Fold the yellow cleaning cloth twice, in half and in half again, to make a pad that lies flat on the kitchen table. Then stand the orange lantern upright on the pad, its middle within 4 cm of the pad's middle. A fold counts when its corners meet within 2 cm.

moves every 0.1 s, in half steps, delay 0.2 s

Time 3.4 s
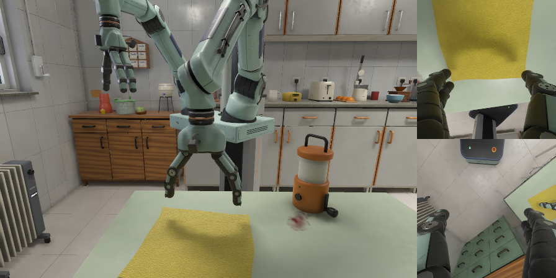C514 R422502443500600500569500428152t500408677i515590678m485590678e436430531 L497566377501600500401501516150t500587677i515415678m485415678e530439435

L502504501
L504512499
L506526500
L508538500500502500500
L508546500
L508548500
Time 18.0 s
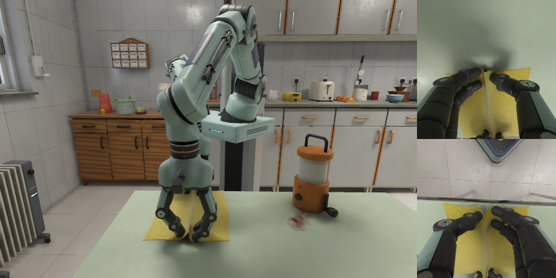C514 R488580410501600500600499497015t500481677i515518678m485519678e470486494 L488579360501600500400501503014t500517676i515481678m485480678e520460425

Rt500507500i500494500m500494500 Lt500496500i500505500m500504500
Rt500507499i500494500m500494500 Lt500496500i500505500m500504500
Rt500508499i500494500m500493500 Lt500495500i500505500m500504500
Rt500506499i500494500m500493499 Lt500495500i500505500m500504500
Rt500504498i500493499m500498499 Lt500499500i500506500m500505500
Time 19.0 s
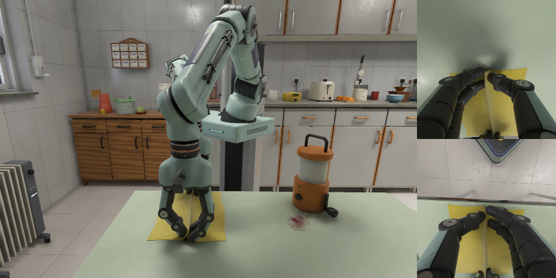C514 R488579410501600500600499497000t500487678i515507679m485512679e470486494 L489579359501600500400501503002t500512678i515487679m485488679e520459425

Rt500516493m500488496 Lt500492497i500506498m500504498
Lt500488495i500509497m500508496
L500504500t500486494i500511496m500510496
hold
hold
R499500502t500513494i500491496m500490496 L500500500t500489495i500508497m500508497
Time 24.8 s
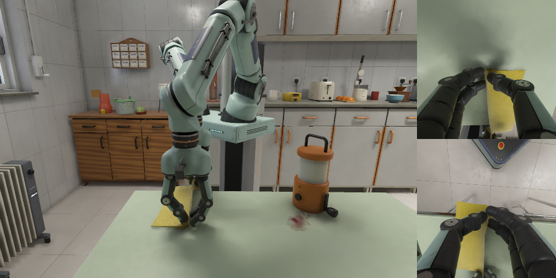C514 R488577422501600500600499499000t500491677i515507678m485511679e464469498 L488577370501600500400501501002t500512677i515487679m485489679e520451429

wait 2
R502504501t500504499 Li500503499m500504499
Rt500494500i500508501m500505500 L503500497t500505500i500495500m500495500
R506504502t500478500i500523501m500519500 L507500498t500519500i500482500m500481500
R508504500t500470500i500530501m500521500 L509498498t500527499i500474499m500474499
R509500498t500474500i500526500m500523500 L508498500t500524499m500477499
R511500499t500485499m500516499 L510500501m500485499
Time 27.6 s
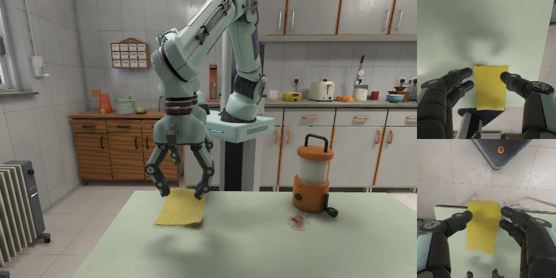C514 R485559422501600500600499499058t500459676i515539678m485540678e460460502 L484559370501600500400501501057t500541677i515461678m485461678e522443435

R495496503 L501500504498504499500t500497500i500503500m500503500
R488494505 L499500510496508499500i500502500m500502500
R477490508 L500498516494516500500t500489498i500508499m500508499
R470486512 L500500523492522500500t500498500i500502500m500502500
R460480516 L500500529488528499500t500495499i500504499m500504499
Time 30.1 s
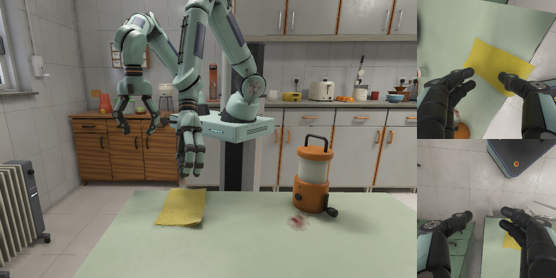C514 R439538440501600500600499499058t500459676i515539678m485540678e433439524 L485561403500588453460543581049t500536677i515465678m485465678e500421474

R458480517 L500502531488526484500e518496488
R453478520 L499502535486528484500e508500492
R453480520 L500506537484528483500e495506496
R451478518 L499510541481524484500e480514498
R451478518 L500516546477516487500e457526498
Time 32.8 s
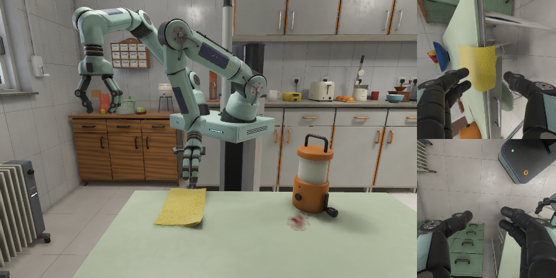C514 R402522455501600500600499499058t500459676i515539678m485540678e419433540 L486583428499556417501583556074t500549677i515453678m485453678e470460463

L506506472
L506500471
L504496472
L503496476
L501496482
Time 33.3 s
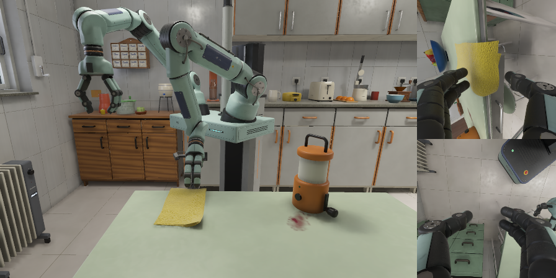C514 R402522455501600500600499499058t500459676i515539678m485540678e419433540 L488586420499556417501583556078t500551677i515451678m485451678e474462455

L499498487
hold
hold
L499498502t500499500i500501500m500501500
L499496504t500496500i500504500m500504500
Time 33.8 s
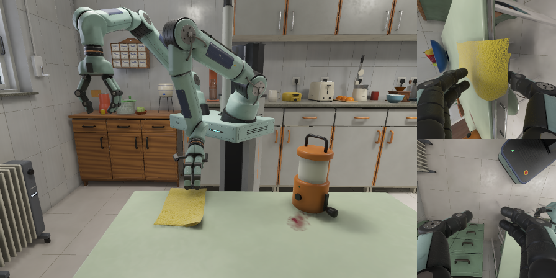C514 R402522455501600500600499499058t500459676i515539678m485540678e419433540 L488585416499556417501583556078t500551677i515451678m485451678e477461453

L498494508t500492500i500508500m500508500
L496490507t500489500i500510500m500510500
L494486507t500488500i500512500m500512500
L493484509t500488500i500512500m500512500
L493484510t500488500i500512500m500512500
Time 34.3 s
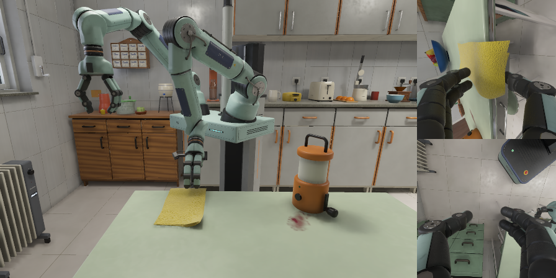C514 R402522455501600500600499499058t500459676i515539678m485540678e419433540 L487584417499556417501583556061t500542677i515459678m485459678e477460454

L493486510t500499500i500501500m500502500
L491488510t500496499i500504499m500504499
L492488508t500499500i500502500
L492488508t500495500i500505500m500506500
L492490508t500496500i500505500
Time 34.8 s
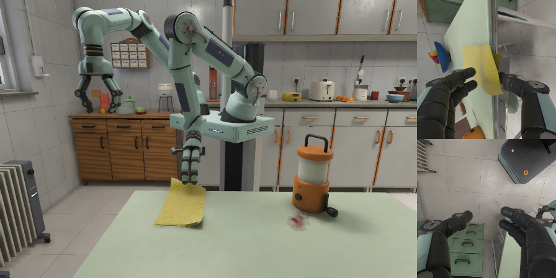C514 R402522455501600500600499499058t500459676i515539678m485540678e419433540 L485580420499556417501583556042t500533677i515468678m485468678e478456456

L492490508t500498500i500502500m500502500
L490490506i500501500m500501500
L490490506t500499500i500501500m500502500
L493490504t500496499i500504499m500504499
L495490503t500499500i500501500m500501500
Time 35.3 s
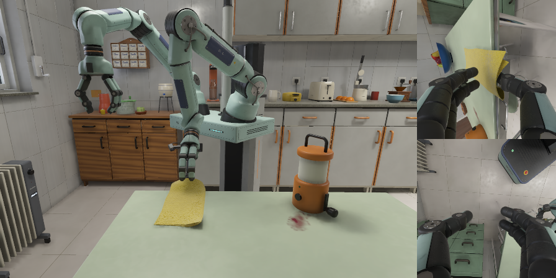C514 R402522455501600500600499499058t500459676i515539678m485540678e419433540 L483577422499556417501583556032t500528676i515473678m485474678e478452458

L495492503
L496494501
L498496499m500499500
L498496499
L500498500
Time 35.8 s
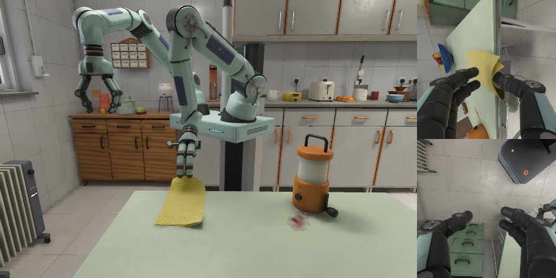C514 R402522455501600500600499499058t500459676i515539678m485540678e419433540 L481575423499556417501583556029t500527676i515475678m485475678e479450459

hold
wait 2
L500502500t500498500i500502500m500502500
L499504502t500496500i500505500m500505500
L499506502t500496500
L499506502t500496500i500505500m500505500
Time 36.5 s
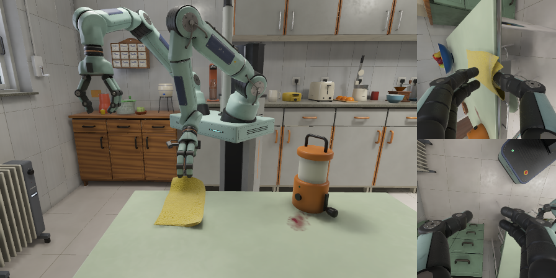C514 R402522455501600500600499499058t500459676i515539678m485540678e419433540 L481575423499556417501583556028t500526676i515476678m485476678e479450459

L501506502t500496500i500505500m500505500
L501504502t500496500i500505500m500505500
L501504504t500496500i500505500m500505500
L499504504t500496500i500505500m500505500
L499506504t500496500i500505500m500505500
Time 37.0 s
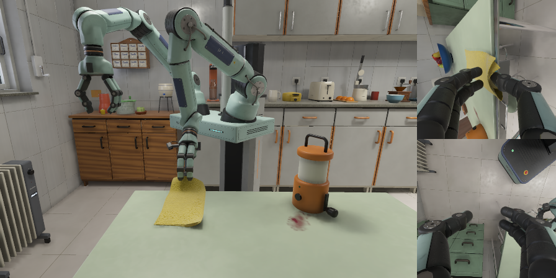C514 R402522455501600500600499499058t500459676i515539678m485540678e419433540 L481577423499556417501583556015t500520676i515483678m485483678e478451459

L499506504t500496500i500505500m500505500
Lt500496500i500505500m500505500
L501502502t500496500i500505500m500505500
Lt500496500i500505500m500505500
Lt500495500i500506500m500506500
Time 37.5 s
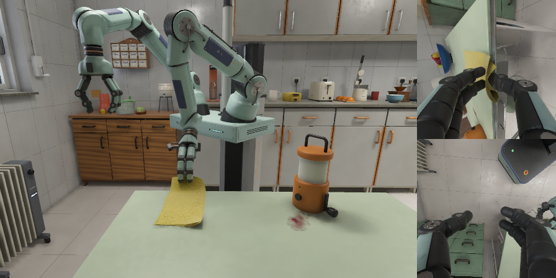C514 R402522455501600500600499499058t500459676i515539678m485540678e419433540 L481578424499556417501583556002t500514676i515490678m485490678e477453460

Li500507499m500506499
Lt500496498i500504498m500504498
Lt500492497i500507497m500507497
Lt500489495i500509496m500509496
Lm500510496
Li500509496
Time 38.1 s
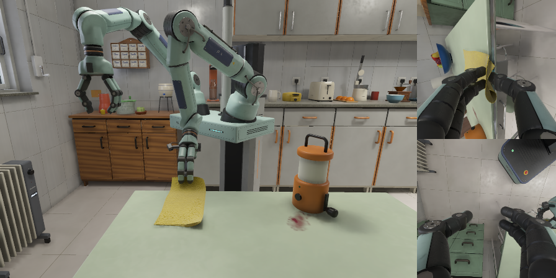C514 R402522455501600500600499499058t500459676i515539678m485540678e419433540 L481578424499556417501583556000t500514677i515492679m485492679e477453460

Lt500489496
L500498500t500490497i500508497m500508497
L500494500504502499500t500491497i500507497
L499490498510504501500t500492497m500507497
L498482491518504501500t500493497i500506497e559444481
L500474485523504498500m500507497e582426481
L501466482528504497500i500506498e599416486
L499464481532504498500t500494498m500506498e610416491
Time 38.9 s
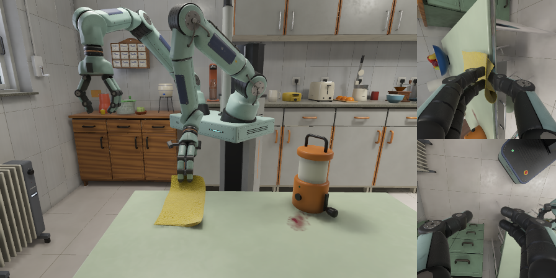C514 R402522455501600500600499499058t500459676i515539678m485540678e419433540 L481576424497562422502579562000t500513678i515492679m485491679e483447457

L499462473534502499500i500506498
L499462466536500498500
L499468466534500499500
L496476470527500499500
L498482470523500498500
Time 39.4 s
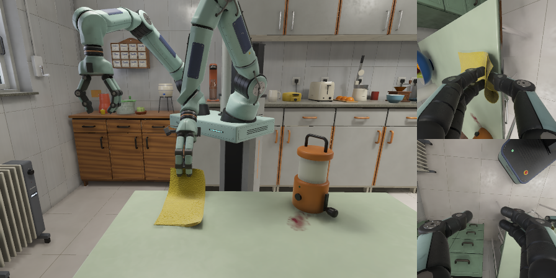C514 R402522455501600500600499499058t500459676i515539678m485540678e419433540 L481567418497581442505558581000t500514678i515492679m485491680e511426455

L496486468523500498500e541494488
L496488468521500500500e541502480
L499490466521500500500e538508475
L498492468521500500500e537512471
L498494462521500500500e538522461
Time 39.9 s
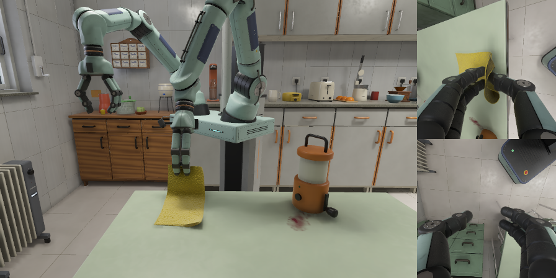C514 R402522455501600500600499499058t500459676i515539678m485540678e419433540 L480563411498592460506540591000t500514678i515492680m485491680e524423454

L497496458523500498500
L498500454525500499500
L497508445525502499500
L497516435525502499500
L497526437523500500500
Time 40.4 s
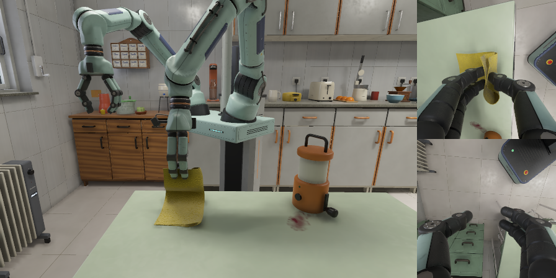C514 R402522455501600500600499499058t500459676i515539678m485540678e419433540 L480561400500598481505519598000t500514678i515492680m485491680e533429444

L497532443516500500500
L496534453508500500500
L498534462504500501500
L499530473
L500524479500500500500
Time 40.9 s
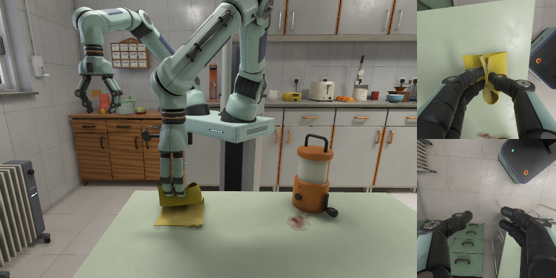C514 R402522455501600500600499499058t500459676i515539678m485540678e419433540 L479568384500600499506501600000t500513678i515492680m485491680e533445430

L499516487
L500512494
hold
hold
hold
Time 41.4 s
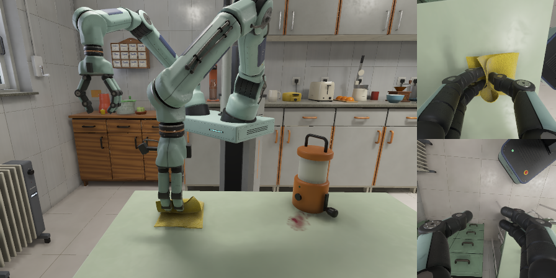C514 R402522455501600500600499499058t500459676i515539678m485540678e419433540 L478574379500600500506500600000t500514678i515492680m485491680e531451427

L501502498
L499502496
L498502493
L498502491
L499502489
L497502487
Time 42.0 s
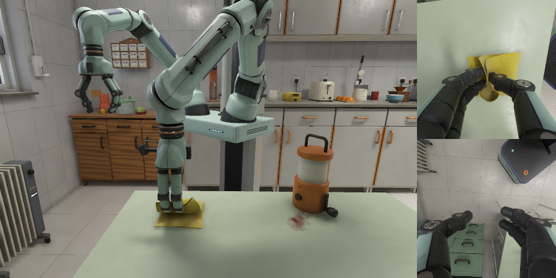C514 R402522455501600500600499499058t500459676i515539678m485540678e419433540 L478574378500600500506500600000t500514678i515492680m485491680e531452426

L498502491
L500500494
hold
hold
hold
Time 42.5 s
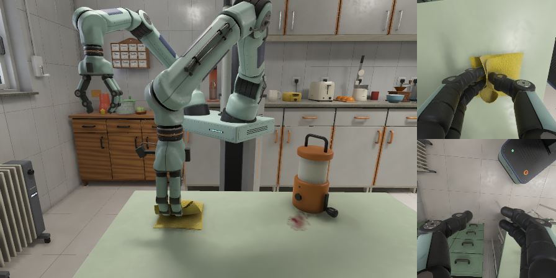C514 R402522455501600500600499499058t500459676i515539678m485540678e419433540 L478575376500600500506500600000t500514678i515491680m485491680e530453425

L499500498t500497498i500503498m500503498
L498502493t500509499i500489499m500489499
L499502489t500522499i500481498m500481498
L499502487t500525500i500476499m500476499
L500500485t500520500i500477500m500477500
L500502485i500484500
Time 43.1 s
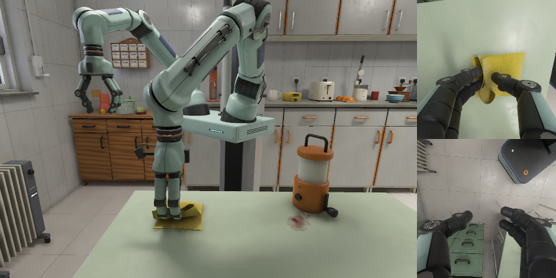C514 R402522455501600500600499499058t500459676i515539678m485540678e419433540 L478575374500600500506500600024t500526677i515480678m485480678e530454425

L499502483
L499502483
L500500485
L500500485
L500498485
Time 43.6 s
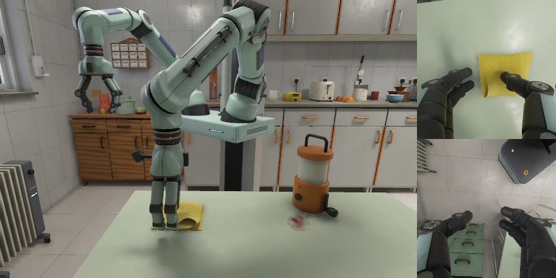C514 R402522455501600500600499499058t500459676i515539678m485540678e419433540 L477575370500600500506500600058t500541677i515461678m485461679e529457424

L499494487
L500484492
L501474498
L504466509
L509464519
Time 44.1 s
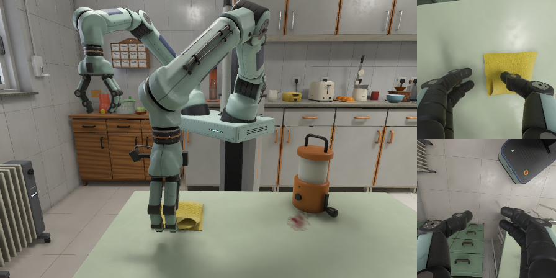C514 R402522455501600500600499499058t500459676i515539678m485540678e419433540 L477573367500600500506500600058t500541677i515460678m485461679e528459423

L511468526e521466514
L513476528e522470512
L511484522e516478511
L506488514
L504496507
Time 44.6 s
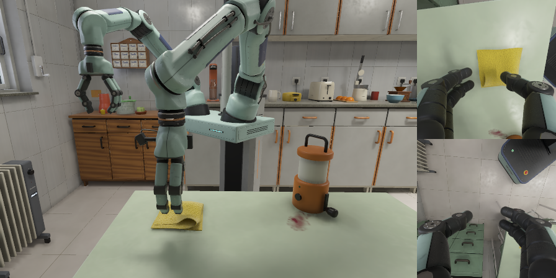C514 R402522455501600500600499499058t500459676i515539678m485540678e419433540 L480565372500600500506500600058t500541677i515460678m485461679e532450427

hold
hold
hold
L499488502500496500500t500501500i500499500m500498500
L499474502498492499500t500505500i500496500m500495500
L500456500494484498500t500508500i500492500m500491500
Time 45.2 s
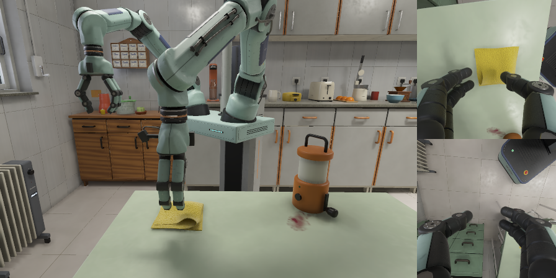C514 R402522455501600500600499499058t500459676i515539678m485540678e419433540 L481564374500600500506500600058t500541677i515460678m485461679e534448428

L499440502492478500500t500510500i500489500m500489500
L498422501492472500500t500511500i500488500m500488500
L500410500492468500500t500512500i500488500m500488500
L499406502490466499500t500512500i500488500m500488500
L501408502490466499500t500512500i500488500m500488500
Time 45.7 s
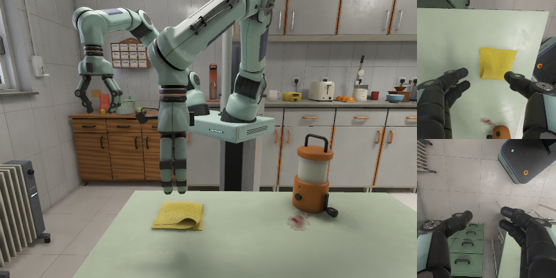C514 R402522455501600500600499499058t500459676i515539678m485540678e419433540 L481551374500600495489505599078t500551677i515450678m485450679e534440434

L505414504489466501500t500510499i500490499m500490499
L515424506489464501500
L529442514489466503500t500503500i500497500
L545458523489466503500t500501500i500499500m500499500e543460541
L564476530491466504500
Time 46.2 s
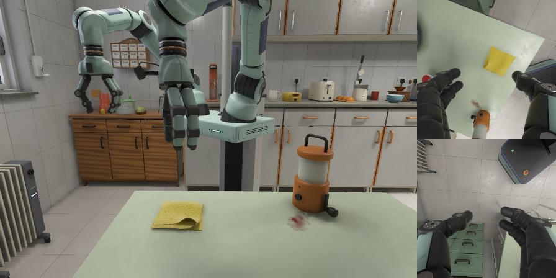C514 R402522455501600500600499499058t500459676i515539678m485540678e419433540 L482528374503599485457514589110t500567676i515435678m485435678e537427445

L578492534490466506500
L583500538488468505500
L585500538488468505500
L585498538490466506500
L585500538490466507500
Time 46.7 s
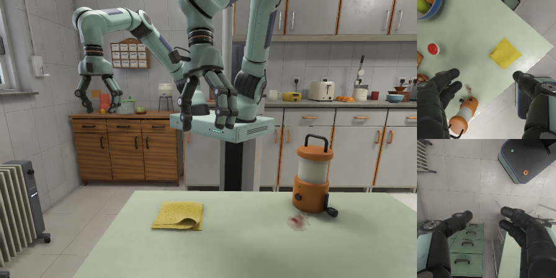C514 R402522455501600500600499499058t500459676i515539678m485540678e419433540 L500522382504597476431520570112t500568676i515434678m485433678e550416458

L584500540490468507500
L585500538490468507500
L585500538487468509500
L585500538487468509500
L584500540489468509500
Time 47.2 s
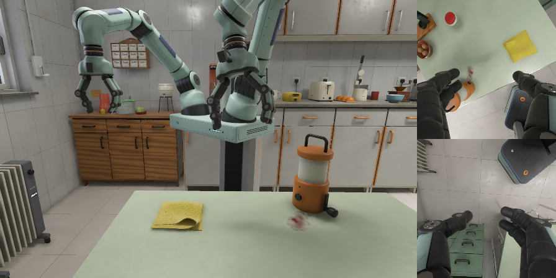C514 R402522455501600500600499499058t500459676i515539678m485540678e419433540 L523522392506594467412521543112t500568676i515434678m485434678e564409475

L583500538489468511500
L585500538489468511500
L585500538489468511500
L584500540489468511500
L579502537486470513500
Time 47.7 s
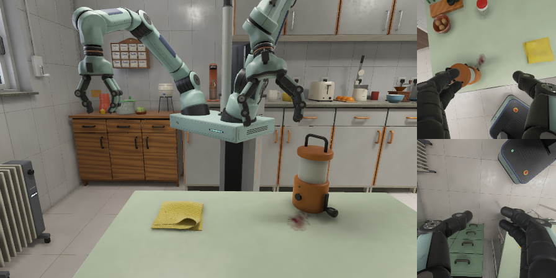C514 R402522455501600500600499499058t500459676i515539678m485540678e419433540 L546522402508590458402514512112t500568676i515434678m485434678e577406493

L568506531489472511500
L555510526491476510500
L537510517494484507500
L521508508495490503500
L509506505498494501500
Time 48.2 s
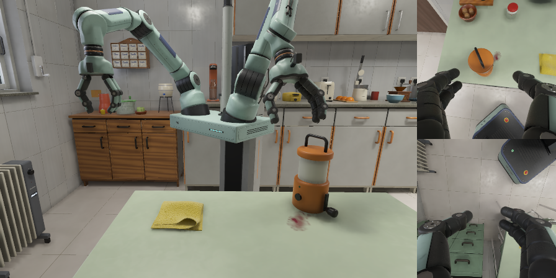C514 R402522455501600500600499499058t500459676i515539678m485540678e419433540 L565523411509586451401502485112t500568676i515434678m485434678e581406509

hold
L500500500
hold
hold
L501504496
L503512490
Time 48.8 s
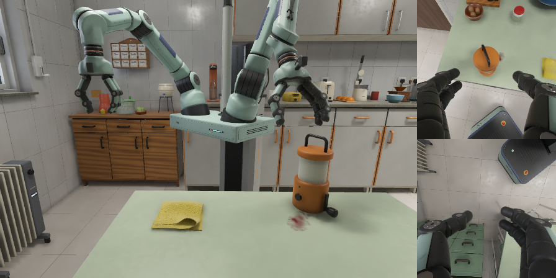C514 R402522455501600500600499499058t500459676i515539678m485540678e419433540 L568524412510585449402500480112t500568676i515434678m485434678e581405511

L504524485
L505530481
L504522485
L502512492
L501506498e508504492
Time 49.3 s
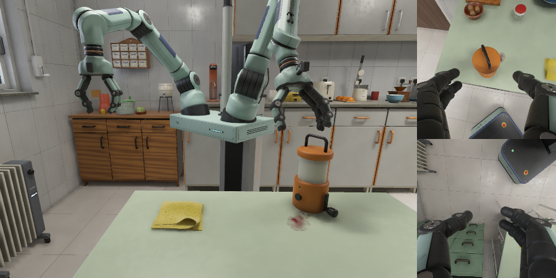C514 R402522455501600500600499499058t500459676i515539678m485540678e419433540 L569529409510586449402500480112t500568676i515434678m485434678e578405503

L501504498e514506494
L501506496e510504493
L501506496e508504492
L501502496e518508497
L503498497e529510500
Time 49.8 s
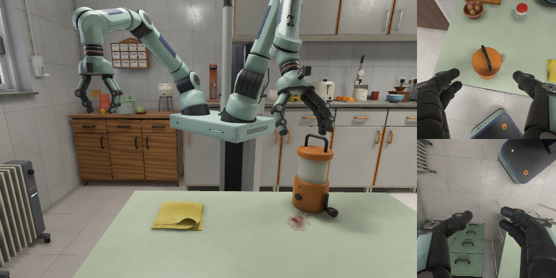C514 R402522455501600500600499499058t500459676i515539678m485540678e419433540 L570531408510585449402500480112t500568676i515434678m485434678e580406500

L503500497498500499500e535514499
L501504496e538516496
L499508498500500500500e538518492
L499510498e537518487
L501508496e532516488
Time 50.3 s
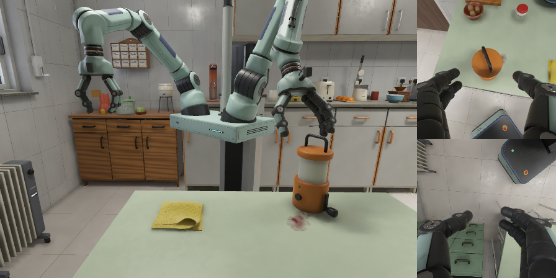C514 R402522455501600500600499499058t500459676i515539678m485540678e419433540 L570532407510585448402500480112t500568676i515434678m485434678e587409499

L501506496e527514493
L501504496e522514494
L501504498e522514494
L501506496e521514491
L501508496e522514489
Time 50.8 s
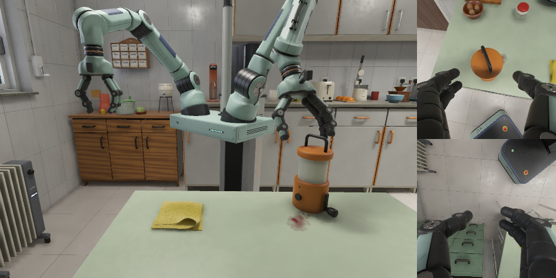C514 R402522455501600500600499499058t500459676i515539678m485540678e419433540 L570534406510585449402500480112t500568676i515434678m485434678e595413496

L500512494e529520485
L501516490e537530477
L504520487e543536473
L504522487e539536471
L501522488e535534472
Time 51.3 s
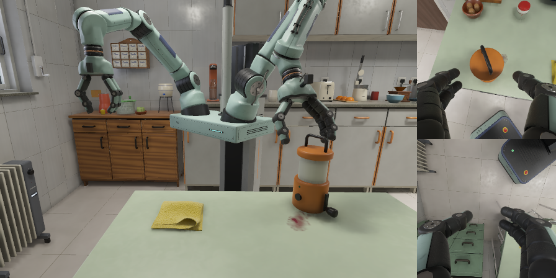C514 R402522455501600500600499499058t500459676i515539678m485540678e419433540 L570537404510585449402500480112t500568676i515434678m485434678e603419493

L502528484e538542467
L504536478e543554458
L505542474e545562457
L505540476e544564460
L503534480e538558467
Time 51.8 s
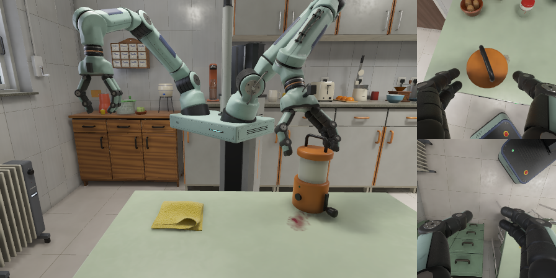C514 R402522455501600500600499499058t500459676i515539678m485540678e419433540 L571545399510585449402500480112t500568676i515434678m485434678e614430483

L504526487e527546476
L503518490e521536485
L502510492e517528492
L501506496e512520495
Le507510498
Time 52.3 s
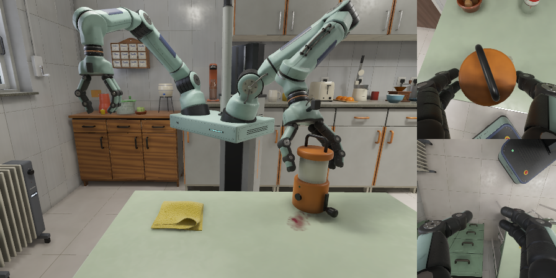C514 R402522455501600500600499499058t500459676i515539678m485540678e419433540 L572553394510585449402500480112t500568676i515434678m485434678e623444476

L498500499
hold
hold
Lt500496500i500503500m500503500
Lt500494500i500505500m500505500
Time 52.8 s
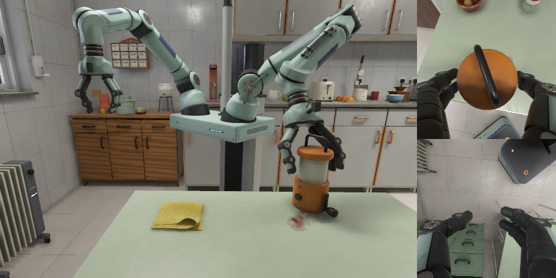C514 R402522455501600500600499499058t500459676i515539678m485540678e419433540 L572554394510585449402500480112t500568676i515434678m485434678e624447475

Li500505500
Li500505500m500505500
Li500505500m500505500
Lt500499500i500505500m500505500
Lt500498500i500505500m500505500
Lt500497500i500505500m500505500
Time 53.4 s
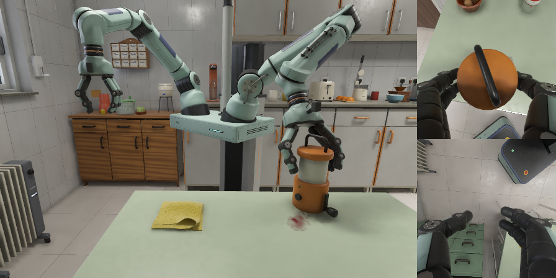C514 R402522455501600500600499499058t500459676i515539678m485540678e419433540 L572554394510585449402500480100t500562676i515440678m485440678e624447475

Lt500496500i500505500m500505500
Lt500496500i500505500m500505500
Lt500496500i500505500m500505500
Lt500497500i500505500m500505500
Lt500496500i500505500m500505500
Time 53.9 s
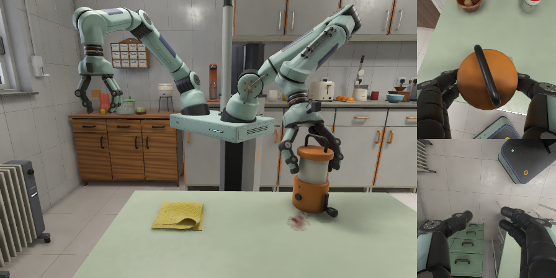C514 R402522455501600500600499499058t500459676i515539678m485540678e419433540 L572554394510585449402500480089t500558676i515447678m485447678e624447475

Lt500495500i500505500m500505500
Lt500495500i500505500m500505500
Lt500495500i500505500m500505500
Lt500495500i500505500m500505500
Lt500495500i500505500m500505500
